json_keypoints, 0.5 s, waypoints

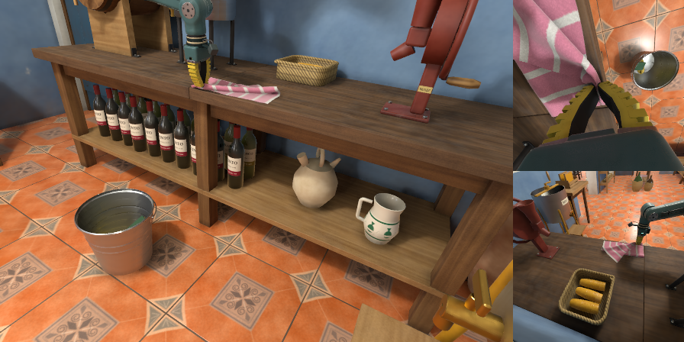R 102 49 716, -5 9 -99, 52 -85 -11, 1. Base. Camera 1064 -292 980, -73 45 -51, 49 87 7
{"arm": {"points": [107.9, 37.6, 835.2, 96.1, 57.5, 717.0, 106.9, 40.1, 714.8]}, "base": [0.0, 0.0, 0.000]}

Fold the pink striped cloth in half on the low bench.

{"arm": {"points": [106.5, 37.8, 833.7, 88.6, 68.1, 716.7, 112.9, 28.9, 712.0]}, "base": [0.1, 0.0, 0.000]}
